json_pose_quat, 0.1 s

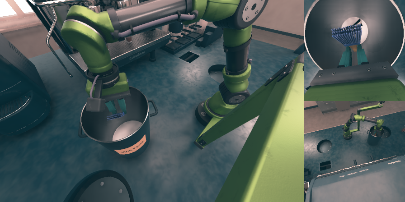R 236 403 249, -7 6 -100, 46 89 2, 20. Camera 33 449 538, 43 -42 -80, -70 -72 0
{"arm": {"position": [0.236, 0.403, 0.249], "rotation": [0.040, -0.235, -0.971, -0.019], "gripper": 0.020}}

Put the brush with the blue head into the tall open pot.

{"arm": {"position": [0.236, 0.403, 0.222], "gripper": 0.000}}
